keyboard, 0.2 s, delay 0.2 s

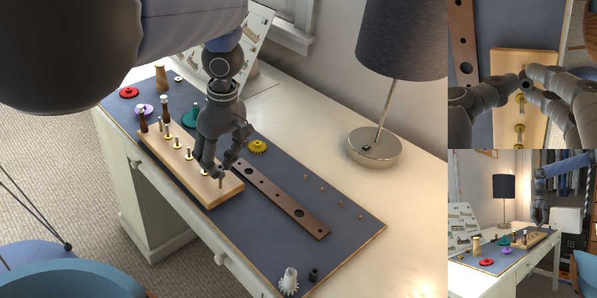R -12 591 617, -2 100 -1, -79 -3 -61, 5, tips 0 -14 177, 15 13 178, -15 13 178. Base. Camera 701, -1 66 75, 100 1 0

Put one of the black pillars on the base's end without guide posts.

> f13 w1 x5
